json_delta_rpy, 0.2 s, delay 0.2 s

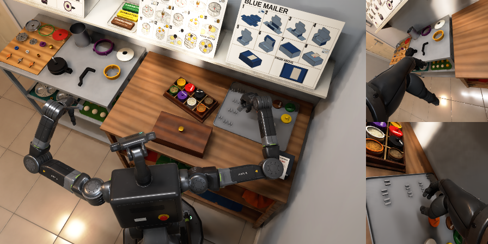R 489 -543 85, 2 -2 -100, 99 16 1, 27, tips 15 25 124, 24 67 126, 6 68 126, -10 40 66, -22 39 60. L 479 327 229, 0 0 -100, -100 0 0, 96, tips 15 12 123, 21 -106 124, 4 -106 125, -13 -107 122, -28 -104 102. Base. Camera -338 -150 1471, 49 -3 -87, -11 -99 -3

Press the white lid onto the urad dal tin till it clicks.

{"right": {"position": {"x": -26.5, "y": -39.0, "z": -8.9}, "rotation": {"roll": 0.1, "pitch": 0.3, "yaw": 0.5}, "grip": 0.29}, "left": {"position": {"x": 0.0, "y": -0.3, "z": 0.1}}}
